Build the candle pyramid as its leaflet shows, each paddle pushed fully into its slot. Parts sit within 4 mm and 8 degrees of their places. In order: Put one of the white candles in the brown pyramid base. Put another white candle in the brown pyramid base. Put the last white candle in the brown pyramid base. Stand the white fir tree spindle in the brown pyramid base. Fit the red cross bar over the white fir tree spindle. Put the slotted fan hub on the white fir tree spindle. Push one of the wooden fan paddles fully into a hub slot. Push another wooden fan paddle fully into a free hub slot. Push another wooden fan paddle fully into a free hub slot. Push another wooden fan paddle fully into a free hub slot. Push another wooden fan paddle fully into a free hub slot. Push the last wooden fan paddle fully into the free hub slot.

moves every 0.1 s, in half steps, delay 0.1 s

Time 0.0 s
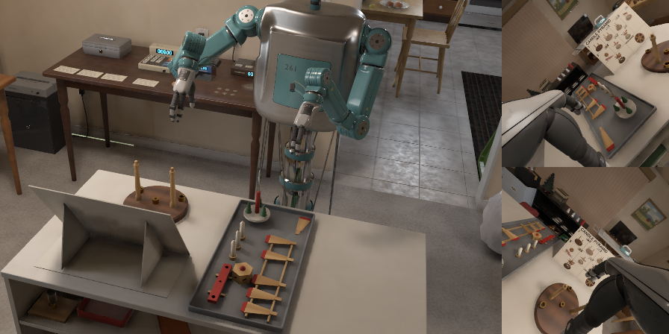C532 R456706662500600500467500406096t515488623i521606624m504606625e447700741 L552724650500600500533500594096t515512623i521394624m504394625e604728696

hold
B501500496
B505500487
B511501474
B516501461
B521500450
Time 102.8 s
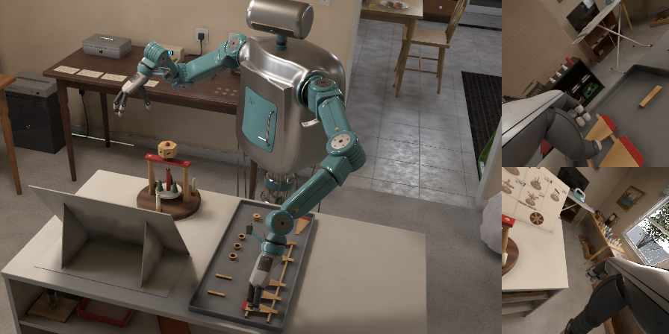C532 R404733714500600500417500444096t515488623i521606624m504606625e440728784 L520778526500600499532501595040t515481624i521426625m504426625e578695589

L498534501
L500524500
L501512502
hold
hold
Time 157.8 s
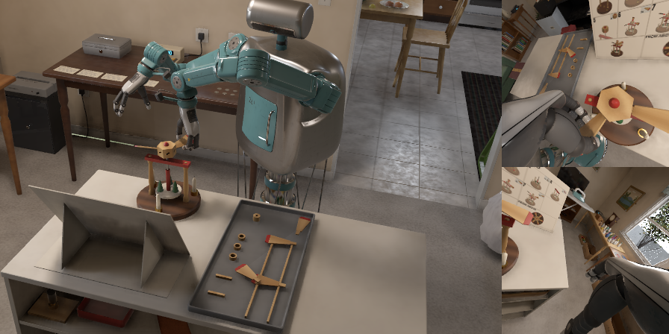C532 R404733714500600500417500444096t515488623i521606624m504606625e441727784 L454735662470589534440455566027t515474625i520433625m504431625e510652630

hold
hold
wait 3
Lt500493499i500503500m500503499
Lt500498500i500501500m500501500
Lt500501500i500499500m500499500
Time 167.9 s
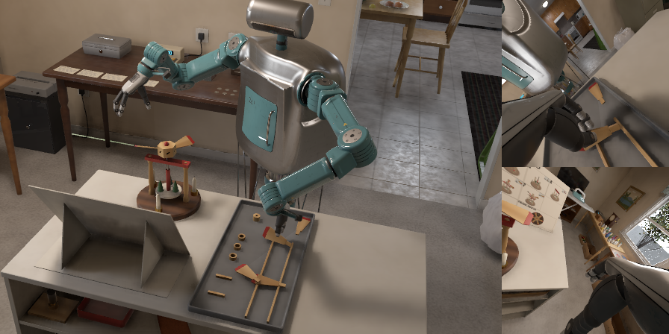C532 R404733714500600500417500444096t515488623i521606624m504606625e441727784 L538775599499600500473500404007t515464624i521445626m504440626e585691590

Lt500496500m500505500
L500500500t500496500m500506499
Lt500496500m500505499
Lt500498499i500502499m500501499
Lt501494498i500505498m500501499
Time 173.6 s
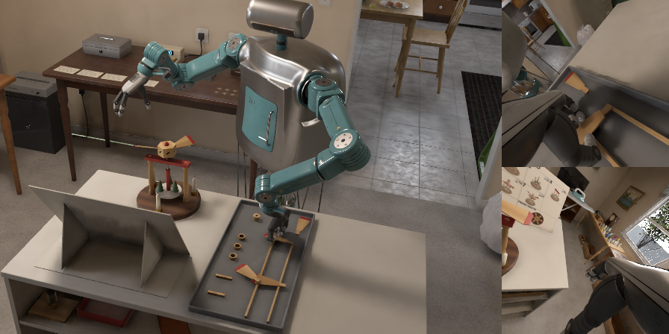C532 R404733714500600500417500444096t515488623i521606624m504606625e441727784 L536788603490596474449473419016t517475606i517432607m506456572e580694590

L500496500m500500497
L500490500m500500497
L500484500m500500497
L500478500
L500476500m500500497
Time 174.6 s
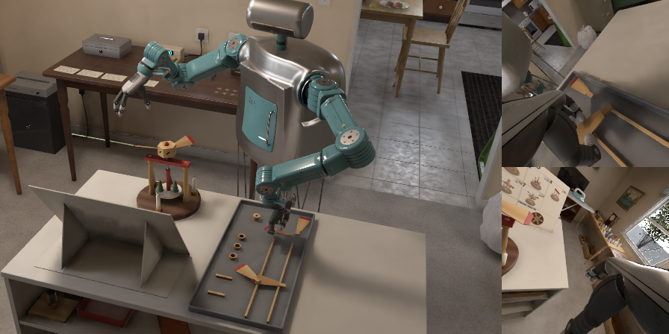C532 R404733714500600500417500444096t515488623i521606624m504606625e441727784 L536781603490596474449472419016t517475606i518432608m506456565e584692590

hold
hold
L496502471512490492500
L493504438522480486500
L495506412532470488500
L503506406535466493500
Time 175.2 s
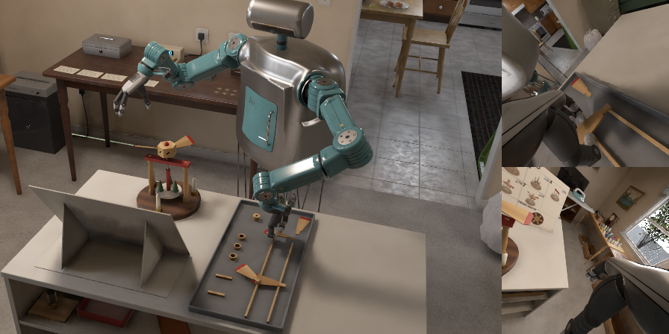C532 R404733715500600500417500444096t515488623i521606624m504606625e441727784 L536781597497598481454481413015t517474606i518432608m506456565e581692590

L508512419529470499500
L508522442517478502500
L505528470507488501500
L502528490
L501518497
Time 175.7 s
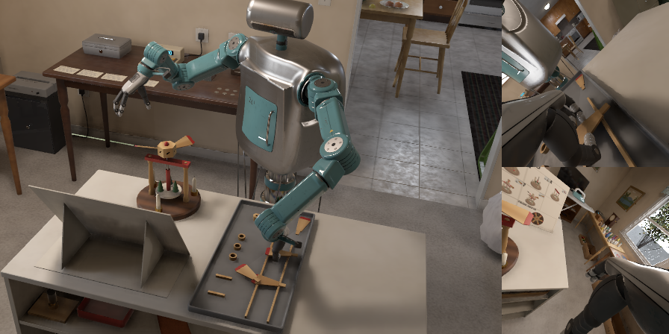C532 R404733714500600500417500444096t515488623i521606624m504606625e441727784 L537785581500600503474503403015t517474606i518432608m506456565e573698589

hold
hold
Lt500498500i500503499
Lt500499500i500501500
Lt500501500i500499500
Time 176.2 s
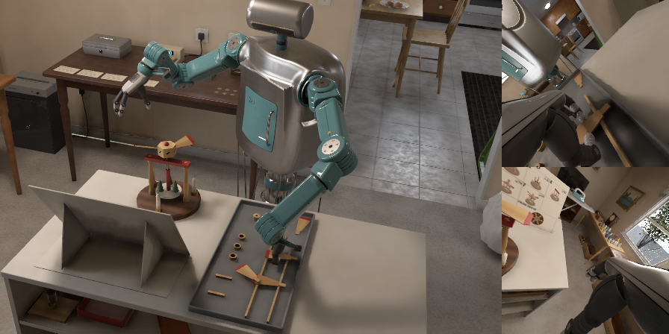C532 R404733714500600500417500444096t515488623i521606624m504606625e441727784 L537787580501600502474502403015t517474606i518432608m506456565e572699589

Lt500502500
Lt500503500i500498500
Lt500503500i500497500
Lt499505500i499494500m500500502
Lt499506500i499493500m500500505
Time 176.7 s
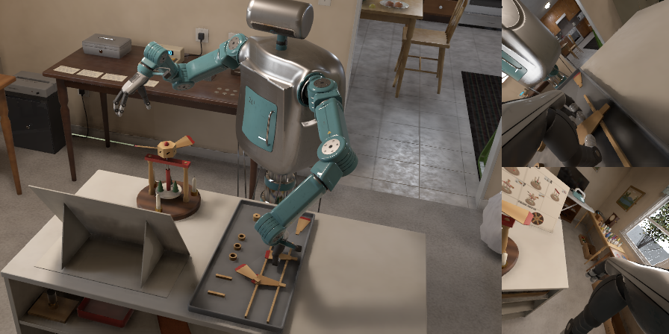C532 R404733714500600500417500444096t515488623i521606624m504606625e441727784 L537787580501600502474502403019t517477607i517430608m506456565e572699589

Lm500500506
Lm500500506
Lm500500504
Lm500500503
L500498500
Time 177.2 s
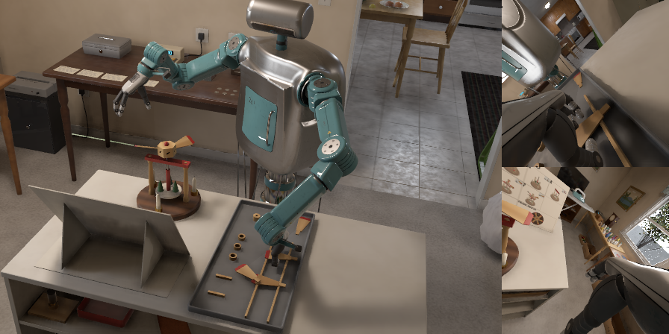C532 R404733714500600500417500444096t515488623i521606624m504606625e441727784 L537787580501600502474502403028t516483607i516423608m506456572e572699589

L500484500
L500468500
L500462500
L500466500
L500478500
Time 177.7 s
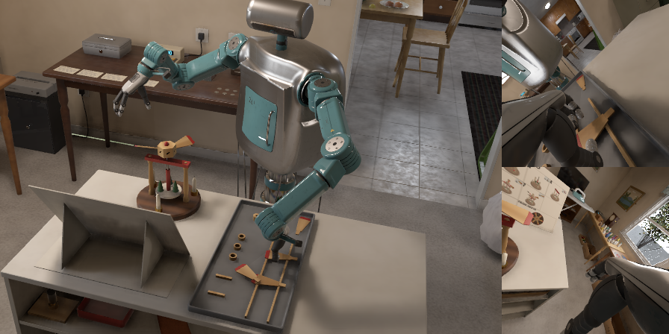C532 R404733714500600500417500444096t515488623i521606624m504606625e441727784 L537782580500600502474502403028t516483607i516423608m506456574e575697589

hold
hold
hold
L506490520507500496500t499505505i499495505e502490499
L513478543513502491500t499510512i499489514
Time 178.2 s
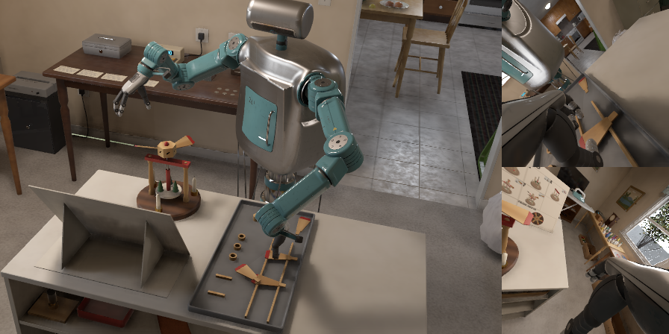C532 R404733714500600500417500444096t515488623i521606624m504606625e441727784 L537779581501600502474503403029t516483607i516423608m506456574e576696589

L522474565518504486500t499513516i499486516
L529476579521506485500t497517512i500484511
L538484586521504485500t500516506i500485503
L541490589520502487500t503514501i501488499
L548494590519500493500t501508499i500494498
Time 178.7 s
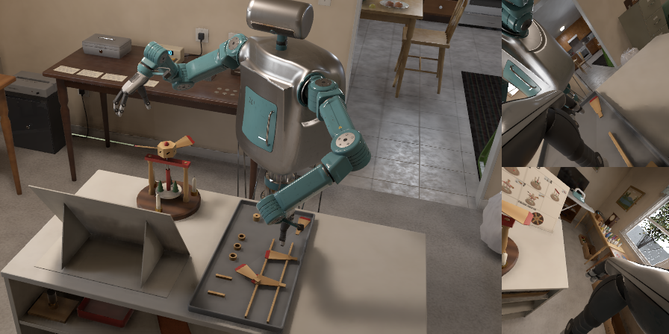C532 R404733714500600500417500444096t515488623i521606624m504606625e441727784 L545774600513597518472521406064t514506624i515399625m506456574e581694590

L554496587515498499500t500504499
L560496582511494503500i500499500
L559492575508492507500
L550492562506492508500
L536494544504494507500
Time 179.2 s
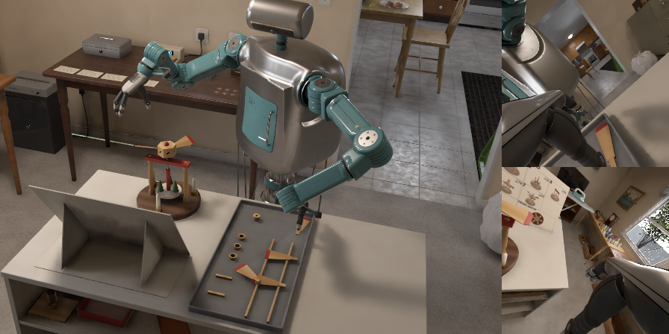C532 R404733714500600500417500444096t515488623i521606624m504606625e441728784 L559772622510595528475530408072t515512623i515394624m506456574e598693594

L521496523502496504500
L508498507
hold
hold
hold
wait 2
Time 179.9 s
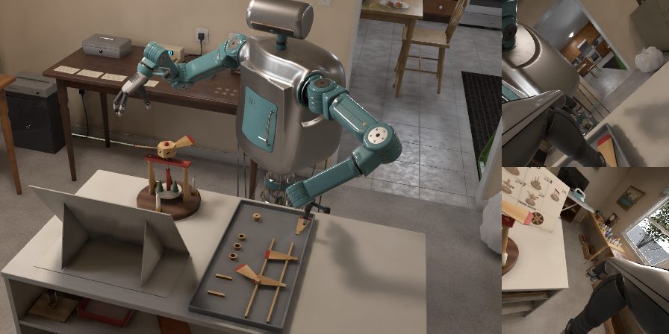C532 R404733714500600500417500444096t515488623i521606624m504606625e441728784 L562771626508595530477531408072t515512623i515394624m506456574e605692598

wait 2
L505520504
L507538510
L507540510
L503530505
L498526501
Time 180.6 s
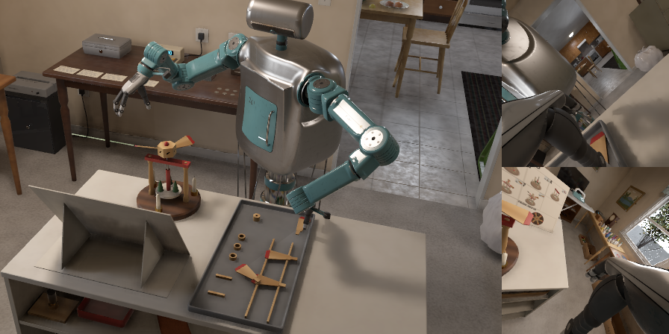C532 R404733714500600500417500444096t515488623i521606624m504606625e441728784 L564778628508595530477531408072t515512623i515394624m506456574e602693597

L494522501
L487512505e477502490
L479504506e478502491
L475500508e475502490
L476500510e478508493
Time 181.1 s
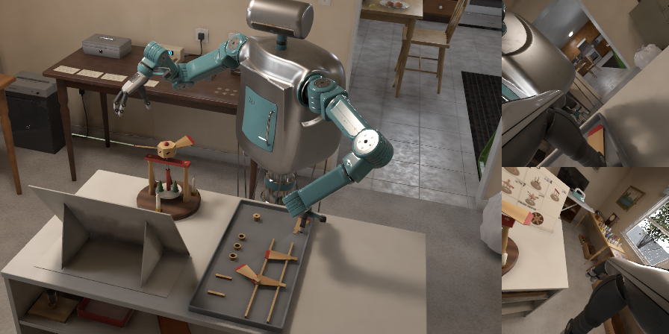C532 R404733714500600500417500444096t515488623i521606624m504606625e441727784 L560781629508595530477530408072t516513623i515394624m506456574e598694595

L473500509e478508493
L473500509t499500500e476506492
L472500507
L472500507
L472500507
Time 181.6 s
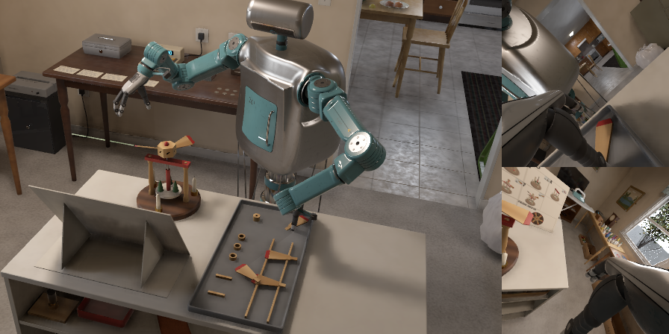C532 R404733714500600500417500444096t515488623i521606624m504606625e441728784 L553781631508595529477530408072t515513623i515394624m506456574e592695592

L477496507t499499500
L488482504
L501466502
L508454498t501501500
L506452499
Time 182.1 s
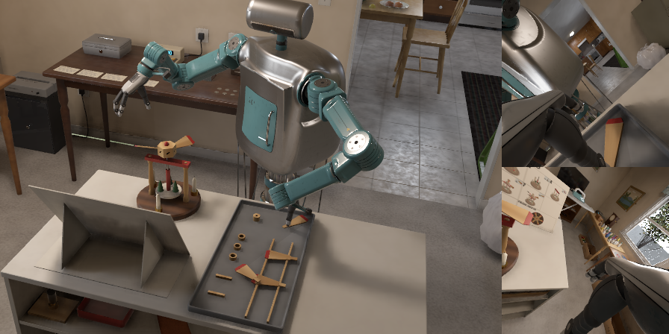C532 R404733714500600500417500444096t515488623i521606624m504606625e441727784 L550776632508595530477530408071t514511623i515394624m506456574e591695592

L502468499
L500488500
L500498500
hold
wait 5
L487512496499488489500t500495502i500505502
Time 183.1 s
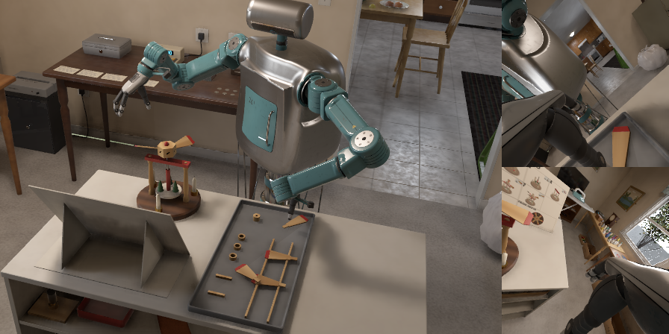C532 R404733714500600500417500444096t515488623i521606624m504606625e441727784 L551771632507595530477531408072t515512623i515394624m506456574e595693593

L476526492496474479500t500489502i500511502
L479528490492458480500t500489501i500511501
L493524490487446489500t500489500i500512497
L507516492483440498500t500491496i500511491
L515508494479440504500t500490490i500512484
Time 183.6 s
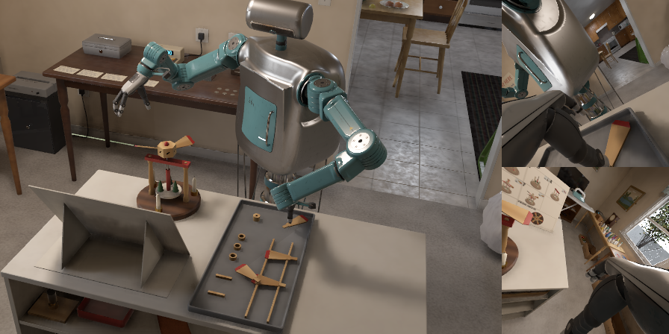C532 R404733714500600500417500444096t515488623i521606624m504606625e441728784 L547776630512595528507527404053t516500625i516408625m506456574e595694593

L520504494473442505500t500488483i500511485
L522502495471446504500t500491486i501510491
L521500498475456504500t501490491i501504497e580482555
L518498500481466503500t500496497i500503500
L509498500487480502500t500497499
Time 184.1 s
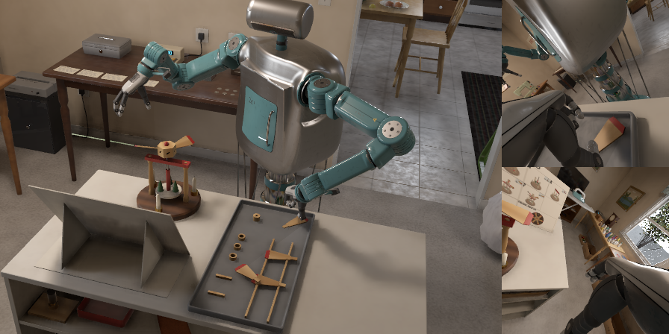C532 R404733715500600500417500444096t515488623i521606624m504606625e441728784 L552778628500600508552507415028t516484608i516426608m506456574e617689606

Li500501499
Lt500497499i500504499m500500498
L500500500500500500500t500501500i500501500m500500501
Lt500499500i500503500m500500499
Li500498500m500500501
hold
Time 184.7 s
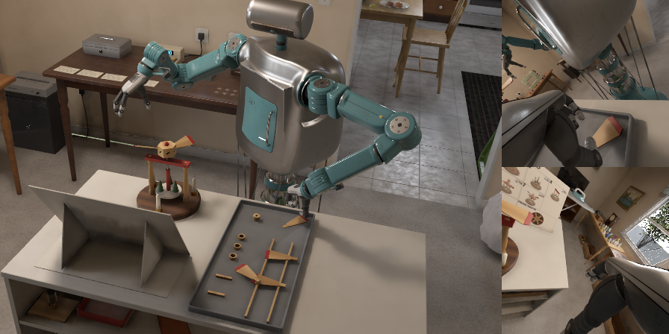C532 R404733714500600500417500444096t515488623i521606624m504606625e440728784 L553777628498600502560503420022t516479607i517429607m506456573e622687610

hold
hold
L502524499
L502546499
L500552500
L500546500497500499500e467508470
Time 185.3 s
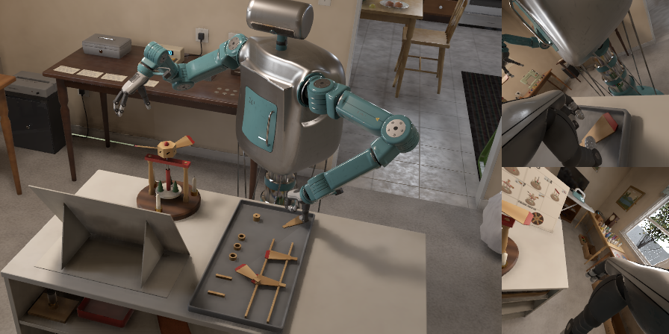C532 R404733714500600500417500444096t515488623i521606624m504606625e440728784 L553783628498600503560503420022t516479607i517427607m506456574e619688608

L500536500e470506477
L500524500e480504483
L500512500
hold
hold
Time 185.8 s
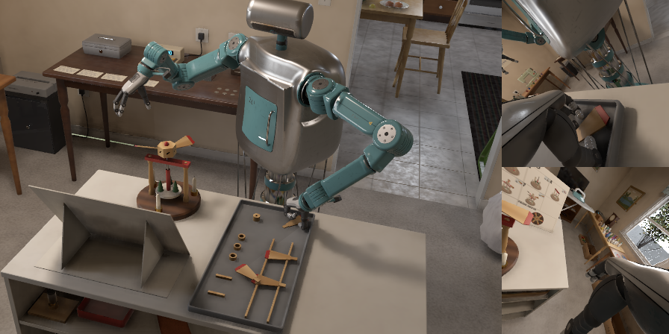C532 R404733715500600500417500444096t515488623i521606624m504606625e441727784 L553790628499600501560502420022t516479606i517427607m506456574e613690603

Lt501495501i500504501
hold
Li500504500
Lt501497500i501505500
Li501505500
hold
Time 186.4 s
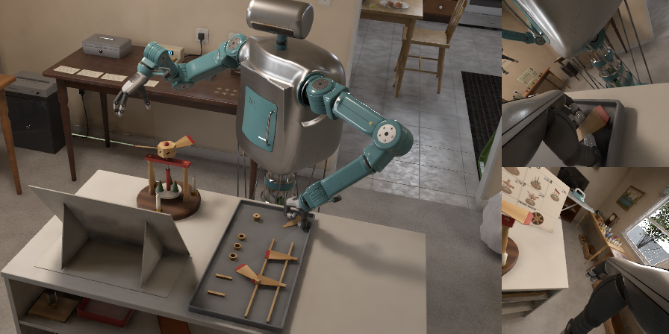C532 R404733714500600500417500444096t515488623i521606624m504606625e441727784 L553790628499600501560502420016t517475606i517431607m506456574e613690603

L501502502t500502500i499500500
L501498502t500499499i500502499m500500498
L501492502t500498499m500500497
L500484500m500500497
L500478500t500499500m500500497
L500474500i500502500m500500497
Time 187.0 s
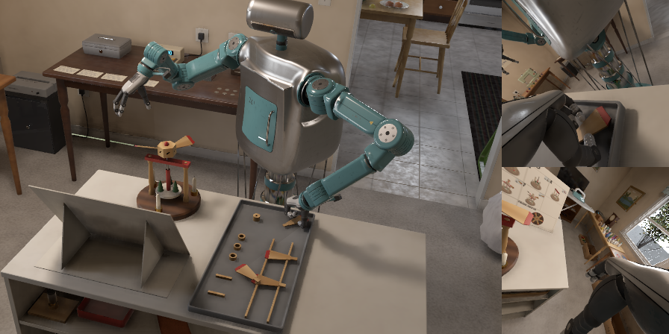C532 R404733714500600500417500444096t515488623i521606624m504606625e441727784 L553788628499600501560502420015t517475606i517434607m506456571e614689604

L500476500m500500497
L500480500t500499500i500503500
L498486501
L500492500
hold
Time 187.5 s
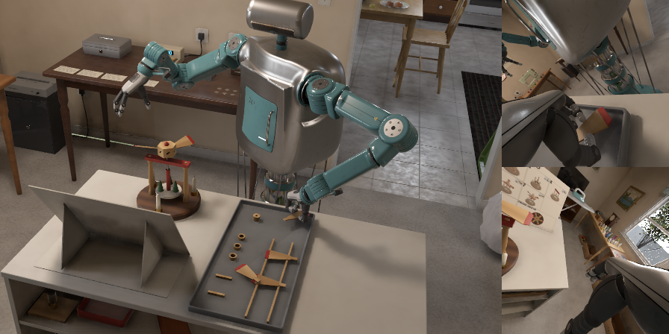C532 R404733714500600500417500444096t515488623i521606624m504606625e441727784 L553783628499600501560502420015t517475606i517434608m506456568e617687606

hold
hold
L484504481508514498500
L466508461514530497500
L455506447518540495500
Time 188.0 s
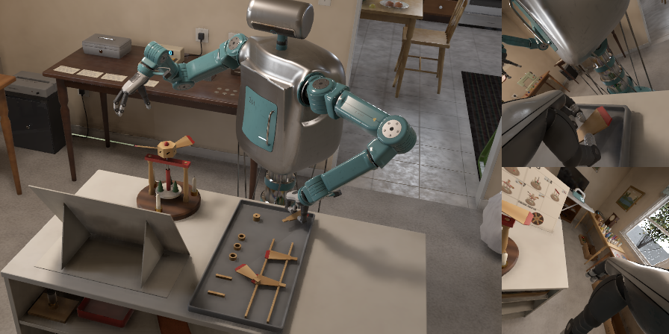C532 R404732715500600500417500444096t515488623i521606624m504606625e441727784 L551783626500600505554504416014t517475607i517434608m506456568e616688605

L453502443517544494500
L455496442512548494500t501497499i501504498
L458492441509550495500
L467490440504550498500m500500499
L476488440496548502500t500496498i501505498m500499498
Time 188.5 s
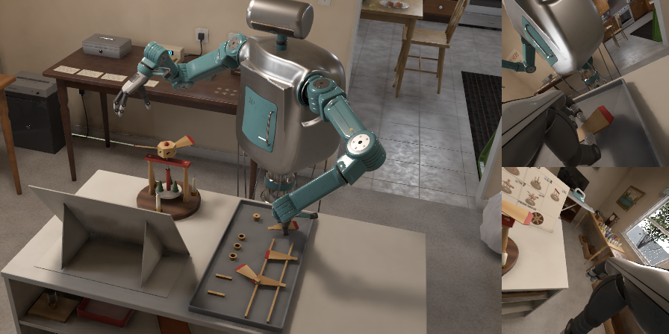C532 R404733714500600500417500444096t515488623i521606624m504606625e441727784 L540782611508598516516514402014t518474607i518435608m506456568e593696593

L486492442489546510500e456496489
L497498445483542515500m500499498
L501514459485530514500t499498499i500504499m500500499
L503526476489516510500
L502530490496508505500t499499499i501503498m500501501
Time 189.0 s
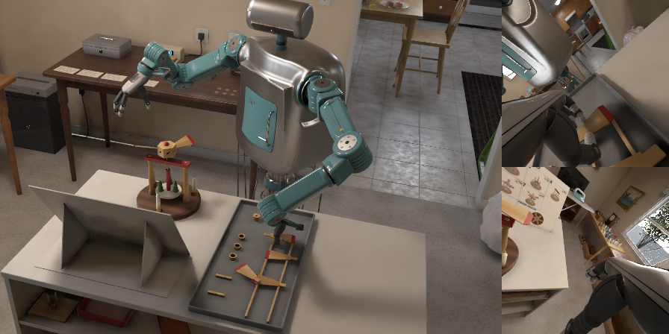C532 R404733714500600500417500444096t515488623i521606624m504606625e440728784 L538783598502600504481504402014t518473607i517434608m506455565e583696590

L501524497i501504498m500501502
L500514500
L501506502m500500502
L500502500
L500502500
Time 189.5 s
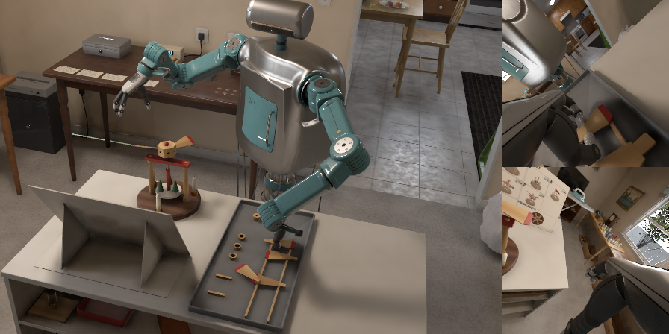C532 R404733714500600500417500444096t515488623i521606624m504606625e440728784 L538787597501600503478503402013t517474607i518434608m506456568e581698590

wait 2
Li500502499
Lt500500501i500501500
Lt500501500i500499500
Lt500502500i500498500
Lt500503500i500497500
Lt499506500i499493500m500500502
Li499493500m500500504
Lm500500505
hold
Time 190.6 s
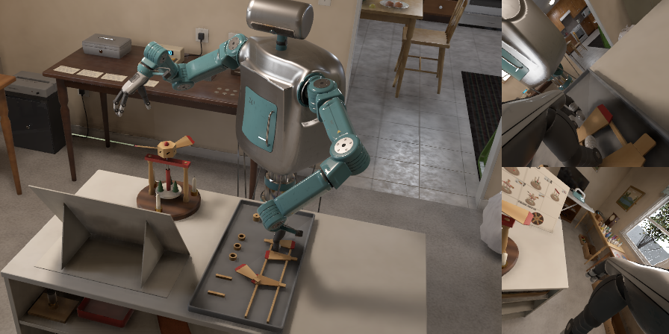C532 R404733714500600500417500444096t515488623i521606624m504606625e440728784 L538787597501600503478503402022t517479607i517428608m506456570e581698590

Lm500500502
Lm500500501
Lm500500501
L500488500
L500464500
L495448498501490497500
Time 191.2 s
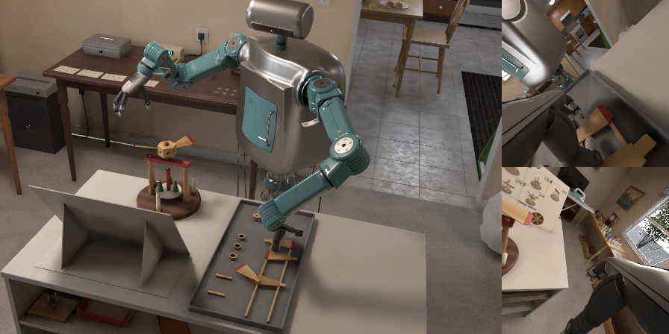C532 R404733714500600500417500444096t515488623i521606624m504606625e440728784 L538786597501600503478503402025t516480607i516426608m506456574e581697590

L487448496503470489500
L472460490506452486500
L458476483503442485500
L447488480500436487500e485494497
L440496479496434488500
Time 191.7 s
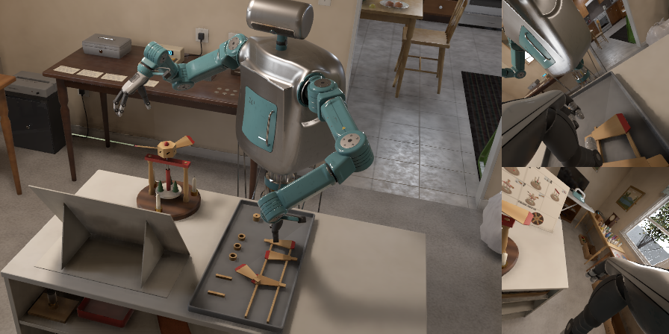C532 R404733714500600500417500444096t515488623i521606624m504606625e440728784 L533775595508599507509506401025t516480607i516426608m506456574e583695590

L436502477491434491500
L435506475489436492500
L437508474486436491500
L441510472484436490500
L444508470482436491500e487488497
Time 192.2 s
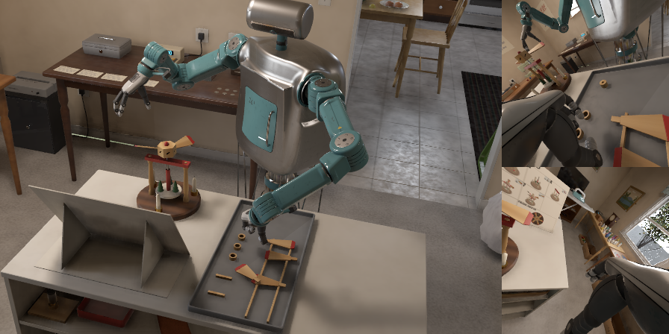C532 R404733714500600500417500444096t515488623i521606624m504606625e440728784 L517776589514599506563496422025t516480607i516426608m506456574e579694589

L450508469482436491500e487486497
L458506467485436492500e487484497
L467506463485436492500
L477502460485436492500
L485500458485436492500
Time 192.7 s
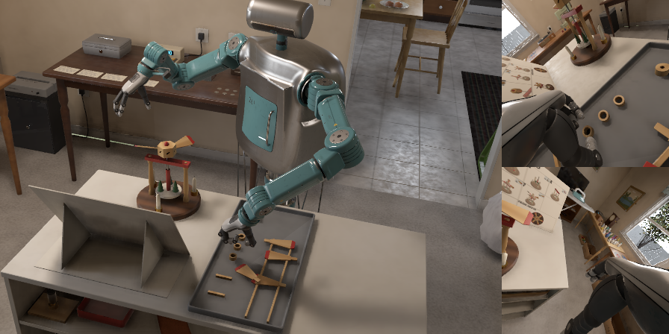C532 R404733714500600500417500444096t515488623i521606624m504606625e441727784 L505778580521598502594481471025t516480607i516426608m506456574e576691589

L500498455484434495500e507490501
L511496452482434500500
L525494449480436506500
L536492448478438509500e548508507
L542494451478444509500
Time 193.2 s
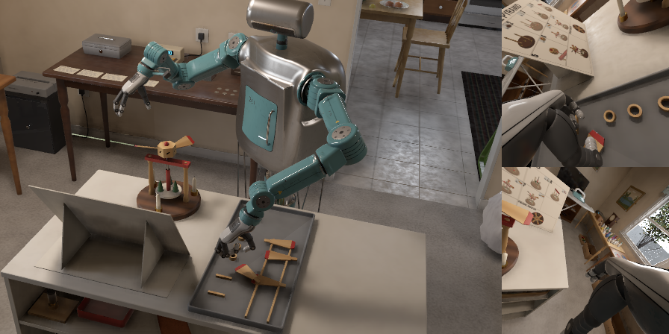C532 R404733714500600500417500444096t515488623i521606624m504606625e441727784 L506777568522597501593478530025t516480607i516426608m506456574e578688589

L540496459479454511500
L527496473482470509500
L513500486
L504502495496496500500
hold
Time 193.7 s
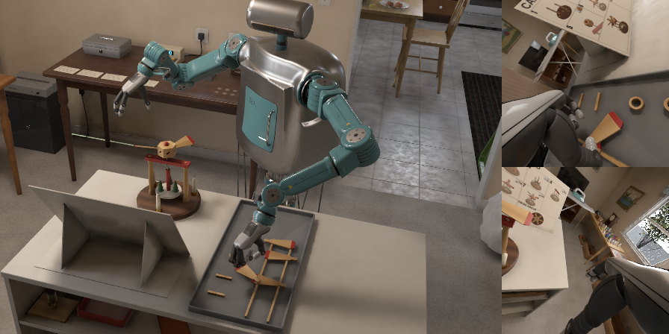C532 R404732714500600500417500444096t515488623i521606624m504606625e441727784 L514776559516598492578492562025t516480607i516426608m506456574e588691591

L500500500500500500500
hold
hold
hold
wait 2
L495520507
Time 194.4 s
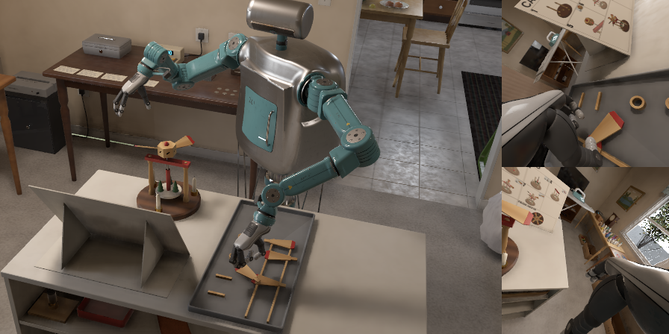C532 R404733714500600500417500444096t515488623i521606624m504606625e441727784 L514776558516598492578492562025t516480607i516426608m506456574e588691591

L489538514
L493546513
L498544505
L503536501
L504524498
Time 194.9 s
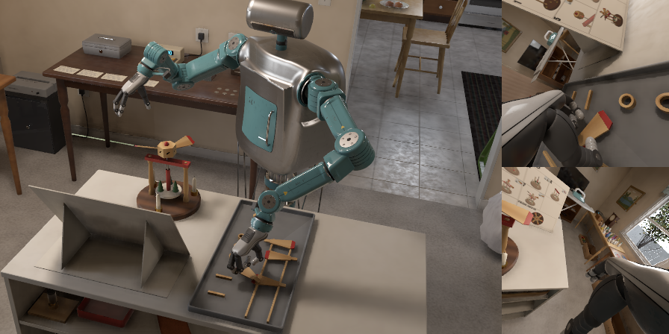C532 R404733714500600500417500444096t515488623i521606624m504606625e441727784 L513784560516598492578492562025t516480607i516426608m506456574e583694590

L504512498
hold
hold
hold
Lt501496500i501505500
hold
